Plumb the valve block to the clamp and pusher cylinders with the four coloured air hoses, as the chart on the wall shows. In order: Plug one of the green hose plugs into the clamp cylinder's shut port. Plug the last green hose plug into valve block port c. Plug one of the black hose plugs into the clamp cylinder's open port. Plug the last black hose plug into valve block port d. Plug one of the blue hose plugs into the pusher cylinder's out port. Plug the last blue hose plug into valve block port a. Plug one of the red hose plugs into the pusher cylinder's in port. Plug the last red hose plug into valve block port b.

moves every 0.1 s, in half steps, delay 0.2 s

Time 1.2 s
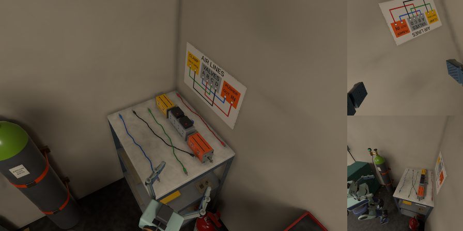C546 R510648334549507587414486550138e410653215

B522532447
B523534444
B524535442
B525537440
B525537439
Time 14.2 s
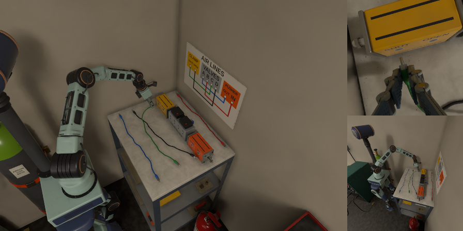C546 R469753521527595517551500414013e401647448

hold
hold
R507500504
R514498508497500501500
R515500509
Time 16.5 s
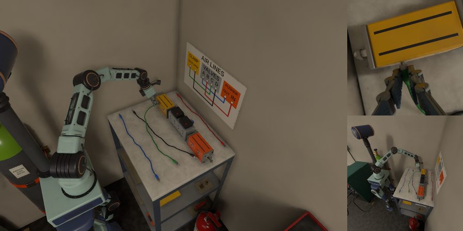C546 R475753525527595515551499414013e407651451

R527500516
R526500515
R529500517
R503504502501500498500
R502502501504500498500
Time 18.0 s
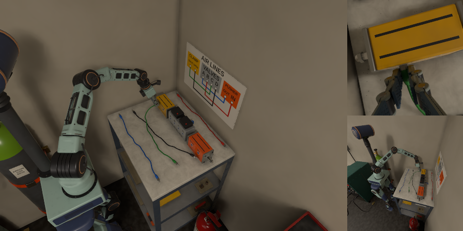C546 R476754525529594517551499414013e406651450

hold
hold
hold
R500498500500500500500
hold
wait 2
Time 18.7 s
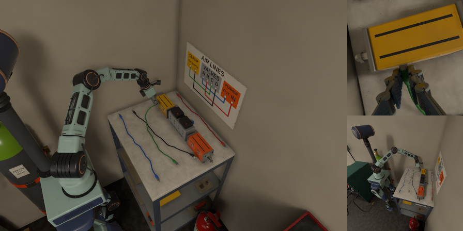C546 R476754525529594516551499414013e406651450

R498500499500500500519
hold
hold
R500500500
hold
hold
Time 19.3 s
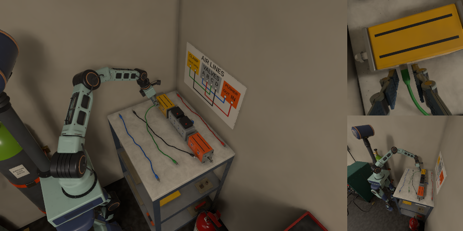C546 R475754525529594516551499414032e406651450

R497492498
R488476493
R483458478500504500500
R486446452500514500500
R499450427499526502500
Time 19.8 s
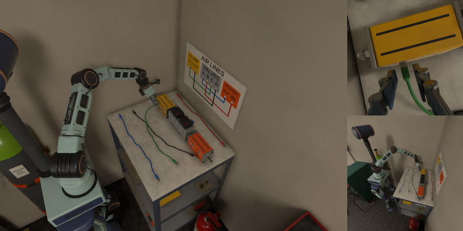C546 R473749523529594516550499414032e403646448

R518470408499538502500
R531490397498546503500
R536500393496548502500
R537498391497548501500e489488491
R535498395499546502500e492490493
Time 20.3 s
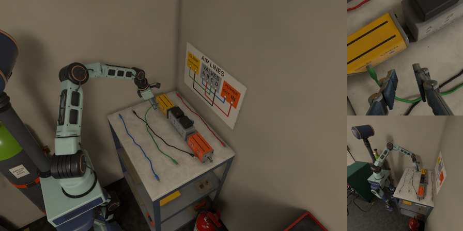C546 R478741498531595505518500402032e398636441

R535498395499546502500
R536500393498546503500
R535500395498546503500
R536500396497544501500
R534506397497542501500
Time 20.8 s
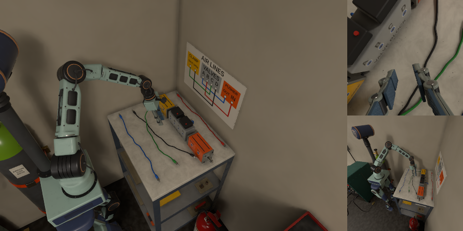C546 R488741470529596492475500403032e399632438

R534514397499540502500
R533522398500536500500e527508505
R533526398498534499500
R531526402498532499500
R529524412500528500500
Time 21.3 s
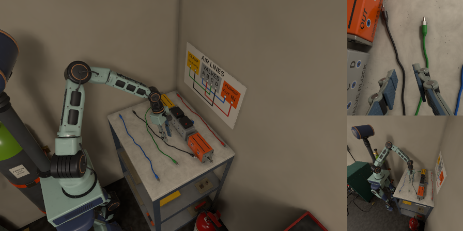C546 R497745442523596482442499419032e406633439

R525522427500522500500
R517516447498516499500
R512510465498512499500
hold
hold
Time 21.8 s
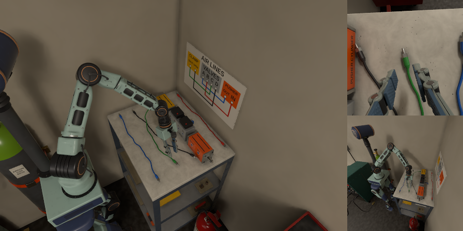C546 R503750424520595478427499432032e416634439

R500500500
hold
R505502496500500500496
R514508485
R524516475500500500492
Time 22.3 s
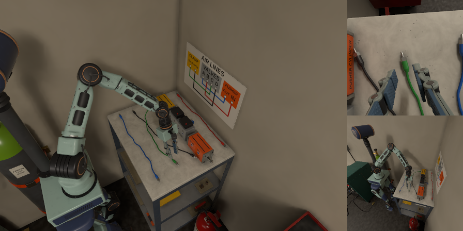C546 R503750423520595478427499432032e416635439

R531524467
R529532471
R515546483
R500548500
R486534515
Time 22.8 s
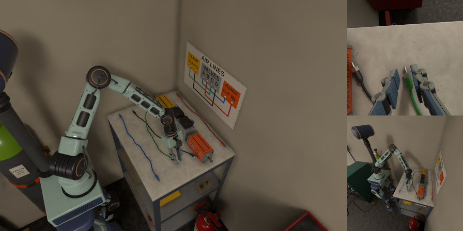C546 R510758417519595478427499432024e426638438

R481516521
R483508518
R490506513
R497504505500502500500e493508508
Re494506506
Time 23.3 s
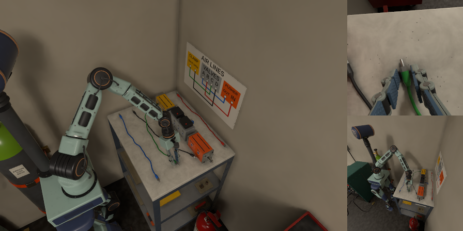C546 R506764420520595477427499432024e424641441

hold
hold
R499502502500500500490
R499504502500500500490
R499504502500500500490
R500504500501500503491
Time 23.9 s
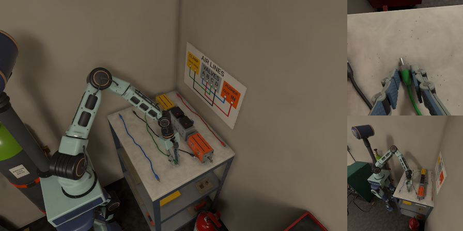C546 R506764421520595477426500433018e423642442

R500504500501500503493
R500504500500500500493
R500502500500500500493
hold
hold
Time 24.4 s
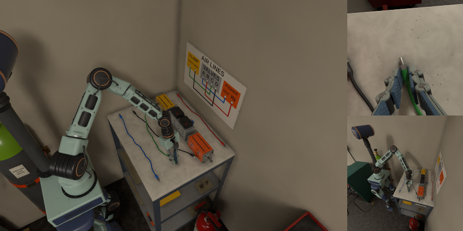C546 R506764421520595477426499433014e424642442

hold
R495482501
R489462507500498500500
R486440520500486500500
R486434531499472502500
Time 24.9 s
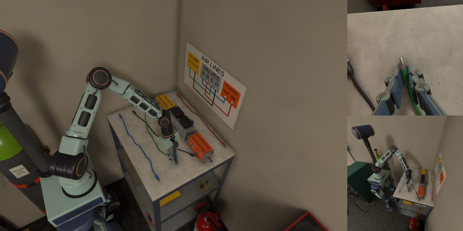C546 R505760422520596478427499432014e421639440

R491448543499458502500
R498466550501450503500
R502476552501446503500
R503478553502446501500
R499480556502446501500
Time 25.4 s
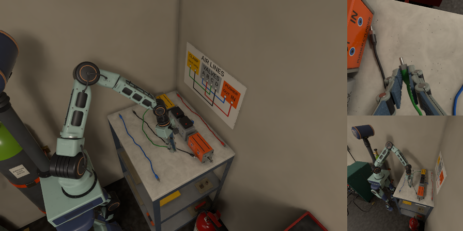C546 R503748433525596487458498409014e415628432

R497484556502446501500
R491500558502446501500
R484516562502444501500e515492486
R479524567502444501500
R479528567500446500500
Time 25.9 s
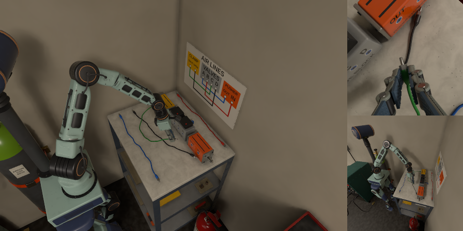C546 R501746449527596502509499400014e418622426

R490526564500452500500
R503524558502458501500
R517518542502470501500
R524508526502484501500
R516504512
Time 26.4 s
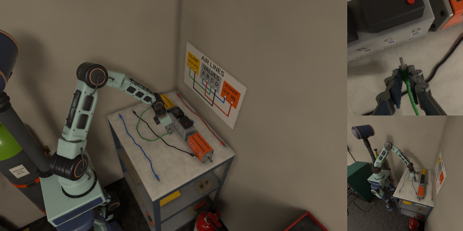C546 R500753465524596512549499413014e426625426

hold
R500498500501500498500
R500498500
hold
hold
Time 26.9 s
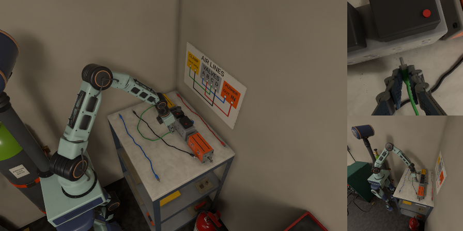C546 R502754466524596513551500414014e428626426

R505500503
R510498506
R514498508
R513500505
R511500504
R509500505
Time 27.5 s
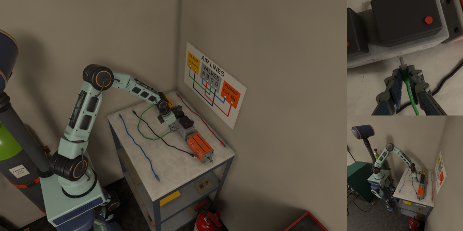C546 R504753468523596513551499414014e430628427

R506500506
R507500504
hold
hold
hold
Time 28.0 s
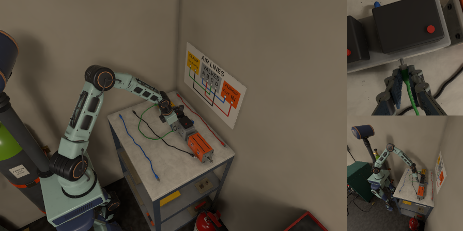C546 R506753469523596513551499414014e431629428

R507500504
R510502506501500498500
R515502506
R515502506
R516502507502500497500
R519502511
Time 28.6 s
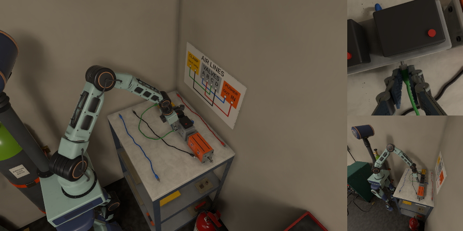C546 R507753469523596513551500414014e431629428

R521502512
R525502513
R529500515
R532500517
R502504501500500500500
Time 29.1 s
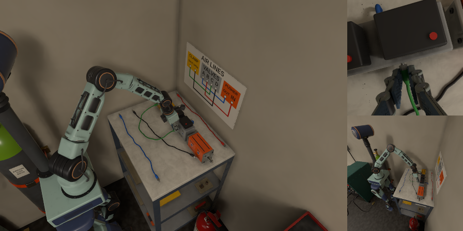C546 R507754470522597513551500414014e432631429

R497504498
hold
hold
hold
hold
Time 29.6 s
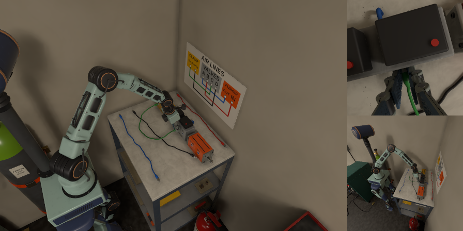C546 R509754470523596513551500414014e433630428

R488504493
R485504491
hold
hold
hold
hold
